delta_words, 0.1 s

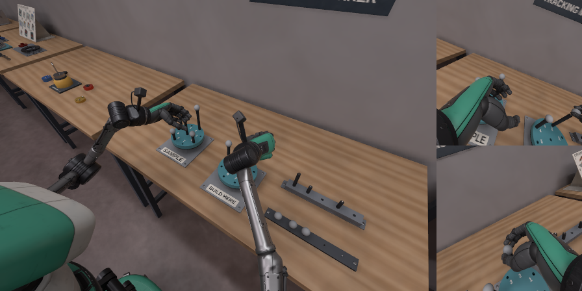R 109 468 494, -17 59 79, 98 0 22, 18, tips 15 30 124, 24 62 125, 7 64 125, -10 43 55, -22 42 51. L -130 452 570, 81 58 -7, -8 -1 -100, 52, tips 15 -14 125, 21 -80 126, 4 -81 125, -12 -81 122, -27 -83 109. Base. Camera 652, -2 71 70, 100 3 0

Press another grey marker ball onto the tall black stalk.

R down 6 close 15t500507498i499497499m500494498r500499500l500500500 L right 0 open 1t500500500i500500500m500501501r500500500 B500500500
